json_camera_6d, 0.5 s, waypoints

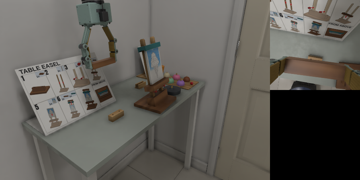R -148 -125 865, 9 94 34, 60 -32 74, 139. Camera 486, -2 -92 -39
{"arm": {"position": [-0.148, -0.125, 0.865], "rotation": [-0.799, -0.137, 0.586, 0.595, -0.322, 0.736], "gripper": 0.139}}

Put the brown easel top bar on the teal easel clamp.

{"arm": {"position": [-0.106, -0.228, 0.841], "rotation": [-0.802, -0.057, 0.595, 0.578, -0.325, 0.748], "gripper": 0.129}}
